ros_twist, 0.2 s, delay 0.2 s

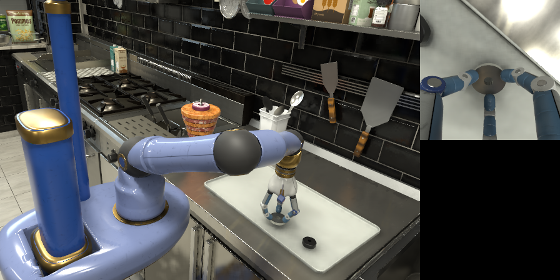R 421 -220 40, 0 0 -100, -10 99 0, 38, tips 0 -27 146, 24 12 146, -24 13 146. Base. Camera -312 -729 673, 59 69 -41, 78 -63 6

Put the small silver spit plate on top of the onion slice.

twist: {linear: {x: 0.030, y: 0.196, z: 0.110}, angular: {x: 0.00, y: 0.04, z: 0.29}}
gripper: {position: 0.023}
thumb: {thumb_x: 0.000, thumb_y: 0.005, thumb_z: -0.005}
index: {index_x: -0.009, index_y: -0.007, index_z: -0.009}
middle: {middle_x: 0.006, middle_y: -0.005, middle_z: -0.005}
cmd_vel: {linear: {x: 0.000, y: 0.000}, angular: {z: 0.00}}
